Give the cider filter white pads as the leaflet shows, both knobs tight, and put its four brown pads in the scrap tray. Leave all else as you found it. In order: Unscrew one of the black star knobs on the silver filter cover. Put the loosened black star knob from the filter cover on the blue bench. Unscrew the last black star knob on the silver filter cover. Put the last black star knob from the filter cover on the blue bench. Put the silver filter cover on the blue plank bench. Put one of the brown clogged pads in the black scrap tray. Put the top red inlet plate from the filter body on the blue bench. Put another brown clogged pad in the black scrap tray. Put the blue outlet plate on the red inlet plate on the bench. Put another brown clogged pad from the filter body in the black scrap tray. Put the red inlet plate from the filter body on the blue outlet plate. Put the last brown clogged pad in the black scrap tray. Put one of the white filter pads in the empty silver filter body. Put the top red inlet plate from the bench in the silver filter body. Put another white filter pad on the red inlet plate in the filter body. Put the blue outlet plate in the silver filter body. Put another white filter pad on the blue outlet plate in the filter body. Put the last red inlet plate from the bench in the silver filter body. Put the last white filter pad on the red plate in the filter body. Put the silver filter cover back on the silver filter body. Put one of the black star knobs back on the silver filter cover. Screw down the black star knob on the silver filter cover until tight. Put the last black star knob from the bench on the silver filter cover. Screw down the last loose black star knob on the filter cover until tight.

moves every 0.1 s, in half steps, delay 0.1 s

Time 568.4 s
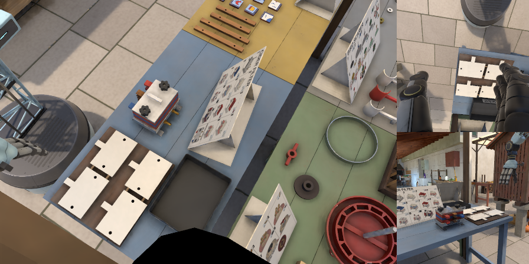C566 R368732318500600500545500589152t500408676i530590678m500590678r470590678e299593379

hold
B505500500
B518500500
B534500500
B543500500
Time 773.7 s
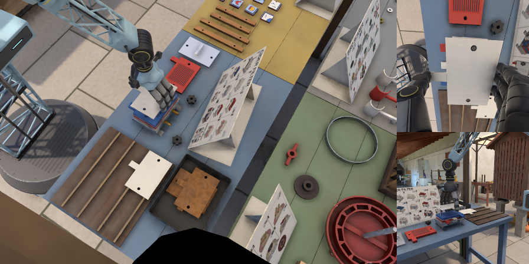C566 R458772413501600499586499448142t500416677i530582679m500582679r470582679e380617403

R500508500
R500506500
R500504500
hold
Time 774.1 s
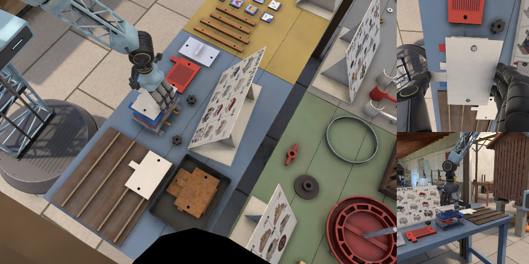C566 R458773413501600499586499448142t500416677i530582679m500582679r470582679e381618403

hold
R500518500
R500536500
R497546501
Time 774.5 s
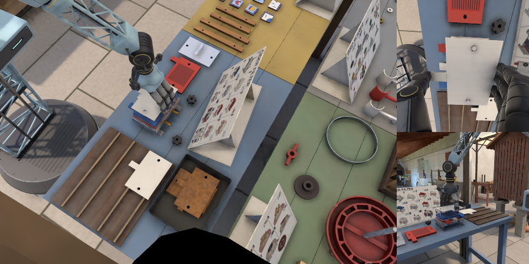C566 R458777412501600499586499448142t500416677i530582679m500582679r470582679e383620403

R499544502
R500534500
R499526497
R499514497
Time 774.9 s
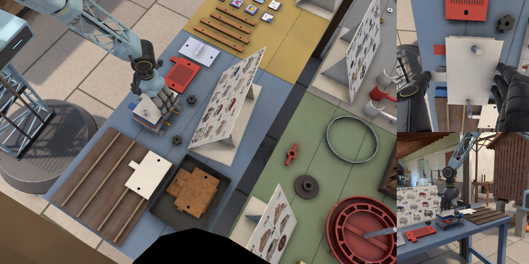C566 R458784413500600500586499448142t500416677i530582679m500582679r470582679e386623403

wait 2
R500498500t500505501i500497501m500496501r500497501
Rt500502500i500499500m500499500r500499500
Rt500499500i500501500m500501500r500501500
R499492502
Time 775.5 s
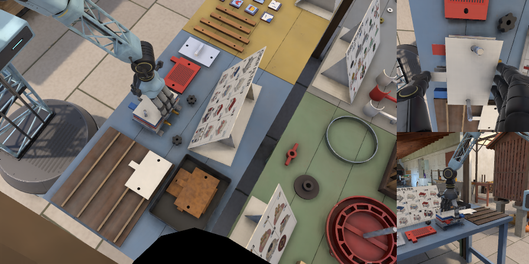C566 R458785413501600499586499448143t500416677i530582679m500582679r470582679e387624403

R501468503i500501500m500501500r500501500
R504444506t500499500i500501500m500501500r500501500e473472497
R512438518t500497500i500503500m500503500r500503500
R522452534t500494499i500506500m500506500r500506500
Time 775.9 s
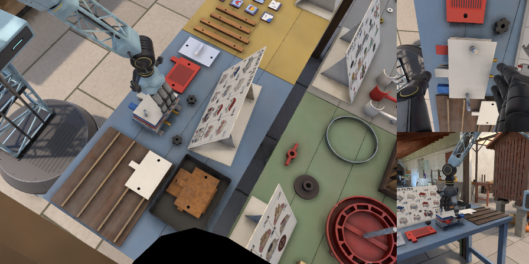C566 R459776414501600499586499448147t500414677i530584679m500584678r470584679e383620403

R537474558t500494499m500506500r500506500
R547496576i500504500
R556520591
R561538598t500499500
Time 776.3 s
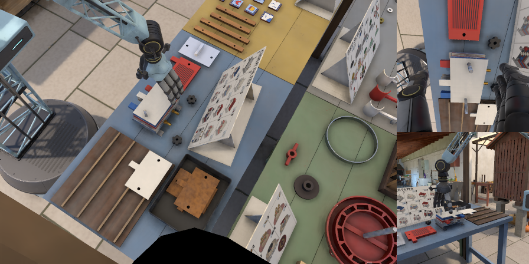C566 R468774428501600500586499448152t500408676i530591678m500590678r470590678e387623411

R563552603502500501500
R563556605
R561556600e555576553
R556552591500498500500
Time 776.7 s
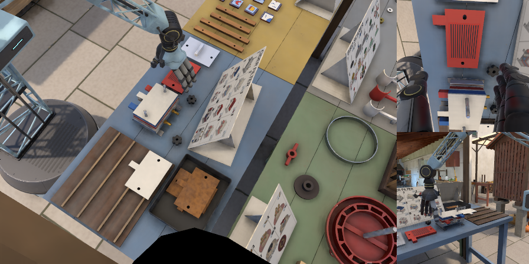C566 R481785449499600500586501448152t500407676i530591678m500590678r470590678e399638423

R544540568
R532528545501500498500
R516512523
hold
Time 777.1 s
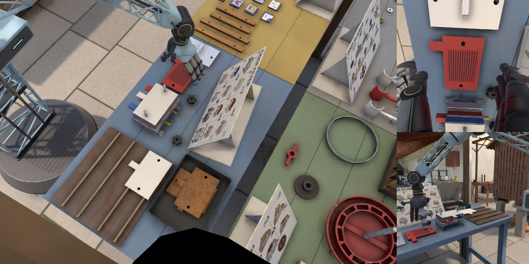C566 R488791459499600500586501448152t500407676i530591678m500590678r470590678e405647429

hold
hold
hold
R498526499t500504500i500496500m500497500r500497500
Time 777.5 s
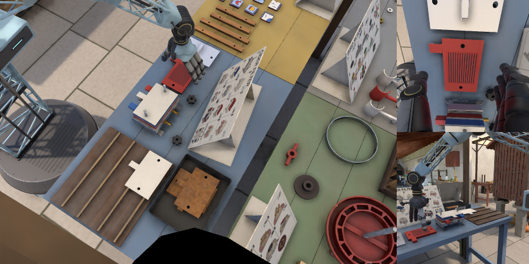C566 R488791459499600500586501449152t500407676i530591678m500590678r470590678e405647429

R498548499t500507500i500493500m500493500r500493500
R497558501t500510500i500490500m500490500r500490500
R500544500t500510499i500490499m500490499r500490499
R498534499t500508500i500494500m500495500r500495500
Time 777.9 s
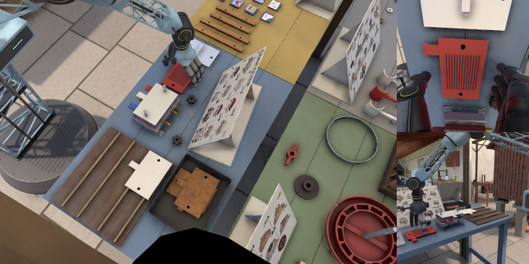C566 R487800460499600500586501449139t500417676i530580679m500580679r470580679e408653430

R501528498t500501501i500501500m500501500r500501500
R500518500t500496500i500500499m500499500r500500499
Rt500499499i500497499m500496499r500496499
Rt500503499m500496500r500496500
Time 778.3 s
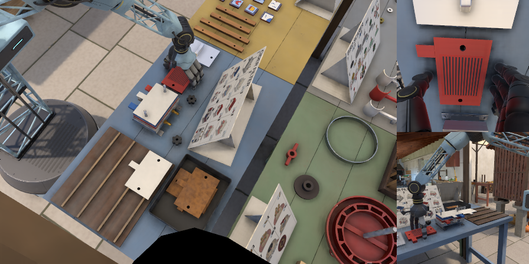C566 R487804460500600500586500449138t500417677i530578678m500578678r470578678e409655431

R500502500t500505499i500497500m500496500r500497500
Rt500503501r500498501
Rt500508502i500495501m500495501r500494501
R499504502t500516503i500490502m500490502r500489502
Rt500524503i500487502m500487502r500485502
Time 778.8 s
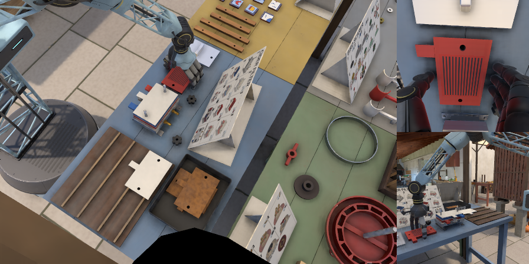C566 R487804459500600500586500449130t500422677i530575678m500575678r470576678e409655431

Rt500522501i500488501m500488501
Rt500519501i500490501m500490501r500490501
Rt500515499i500492500m500492500r500491500
Rt500515499i500490500m500491500r500489500
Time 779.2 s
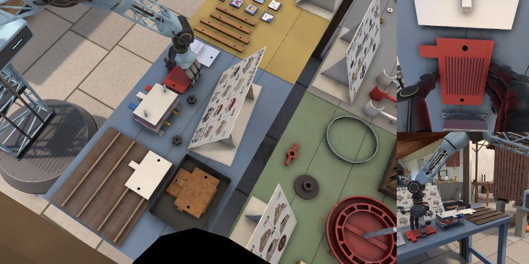C566 R487804460499600500586501449106t500436678i530565679m500565679r470565679e409655431

Rt500516499i500489500m500489500r500488500
Rt500519499i500487500m500488500r500487500
Rt500520499m500487500r500486500
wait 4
R497500501
R496488500
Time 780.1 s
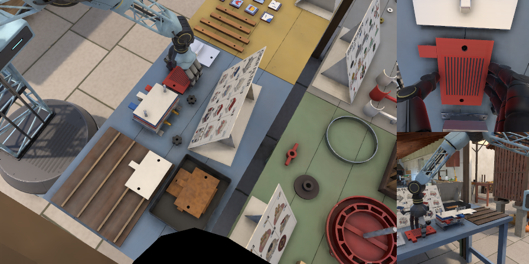C566 R488804460500600500586500449105t500436677i530563679m500563679r470564679e408655431

R498468499
R501440498
R503430499
R500440500
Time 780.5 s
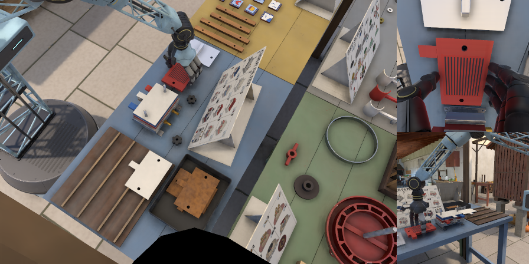C566 R487794460500600500586500449105t500435677i530563679m500563679r470563679e406649430

R500462500
hold
hold
hold
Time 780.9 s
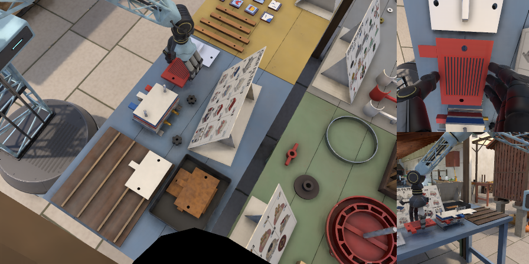C566 R487790460499600500586501449105t500435677i530563679m500563679r470563679e404646430

hold
R497466497e491482487
R495434491
R490406478
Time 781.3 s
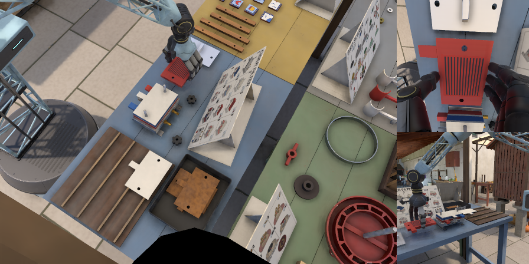C566 R487784459500600500586500448105t500435677i530563679m500563679r470563679e402642428

R481404465
R473412448
R465424432
R455438414
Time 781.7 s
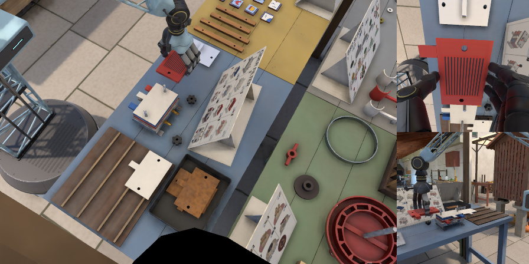C566 R483768451500600500586500449104t500435677i530563679m500563679r470563679e396632424

R448450400
R444466391
R443478389
R445494394e461468441
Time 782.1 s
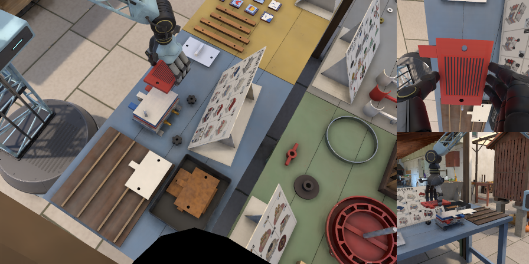C566 R473759431500600500586500449104t500435677i530563679m500563679r470563679e385620414

R449504403
R460522423
R472534446
R484540471
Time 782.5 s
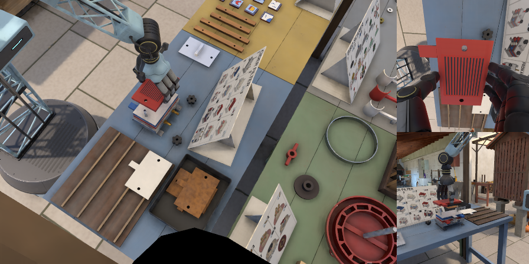C566 R463763413500600501586501449104t500435677i530563679m500563679r470563679e379615402

R493536486
R497522497
hold
R500498500500502500500
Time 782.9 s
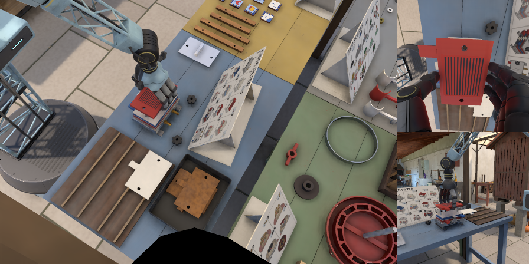C566 R462768411499600500586501449104t500435677i530563679m500563679r470563679e381618401

R500498500
hold
R500500500
R501502498
